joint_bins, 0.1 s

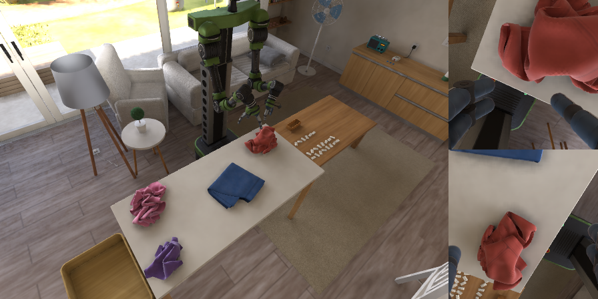R joints 7 23 120 24 -108 157, 559 -240 1103, 1 0 -100, -87 -50 0, 126, tips 0 -75 146, 12 74 147, -12 74 147. L joints -17 6 118 31 -96 138, 472 43 972, 1 0 -100, 35 -94 0, 57, tips 0 37 145, 12 -37 146, -12 -37 146. Torso joints 657. Base. Camera 1319 -1135 2140, -49 45 -75, 62 78 5

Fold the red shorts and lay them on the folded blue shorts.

128 128 128 128 128 128 255 128 128 128 128 128 128 128 128 128 124 126 120 130 134 119 121 128 128 128 128 128 128 128 128 128 128 128 128 128
